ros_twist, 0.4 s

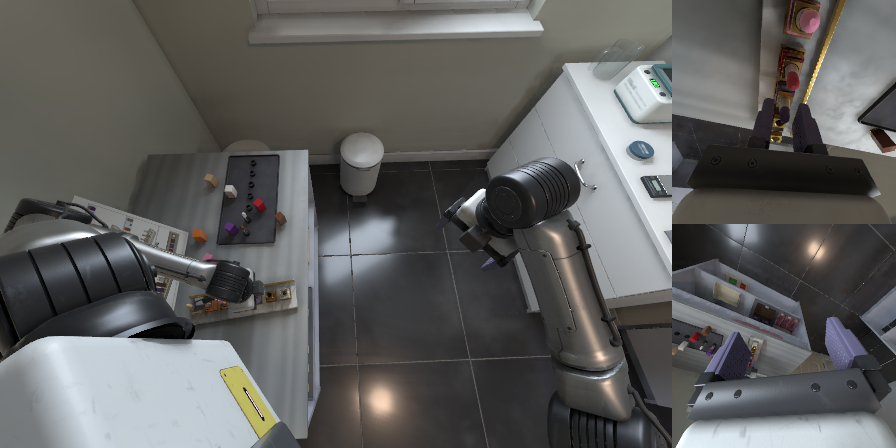R 492 18 382, 0 0 -100, 0 -100 0, 94. L 101 284 92, 0 0 -100, 52 85 0, 26. Base. Camera 198 44 856, 26 30 -92, 76 -65 0

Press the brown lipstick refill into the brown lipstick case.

right_twist: {linear: {x: 0.000, y: 0.000, z: 0.000}, angular: {x: 0.00, y: 0.00, z: 0.00}}
right_gripper: {position: 0.094}
left_twist: {linear: {x: 0.050, y: 0.109, z: 0.083}, angular: {x: 0.00, y: 0.00, z: -0.07}}
left_gripper: {position: 0.026}
cmd_vel: {linear: {x: 0.000, y: 0.000}, angular: {z: 0.000}}
